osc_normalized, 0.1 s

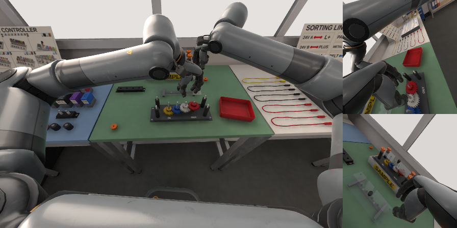R 649 -96 962, -1 0 -100, 94 33 -1, 24, tips 17 27 123, 25 67 124, 6 67 125, -13 40 66. L 475 -45 959, 0 -1 -100, -59 81 -1, 33, tips 17 -22 124, 26 -72 125, 6 -72 125, -13 -40 66. Base. Camera 126 5 1250, 62 4 -78, 6 -100 0

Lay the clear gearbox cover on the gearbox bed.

[-0.004, 0.109, -0.072, -0.001, 0.003, -0.102, 0.51, 0.000, 0.000, 0.000, 0.000, 0.000, 0.000, 0.000, 0.000, 0.000, 0.000, 0.000, 0.000, -0.011, 0.140, -0.010, 0.004, -0.005, -0.058, 0.31, 0.000, 0.000, 0.000, 0.000, 0.000, 0.000, 0.000, 0.000, 0.000, 0.000, 0.000, 0.000, 0.000, 0.000, 0.000]
